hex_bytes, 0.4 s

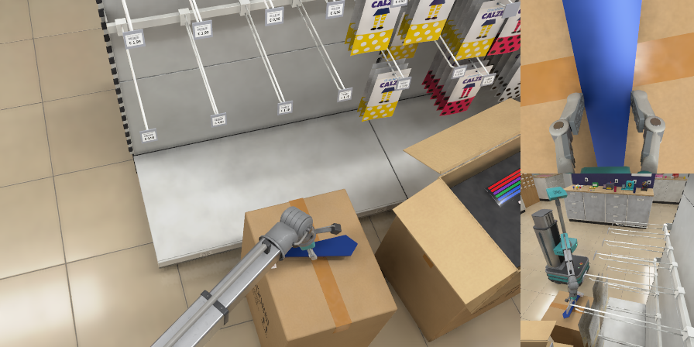R 255 1554 726, 35 94 5, 16 0 -99, 42. Camera 2102, 6 84 53, 100 -7 0

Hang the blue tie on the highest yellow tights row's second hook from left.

8168007C780080080088F
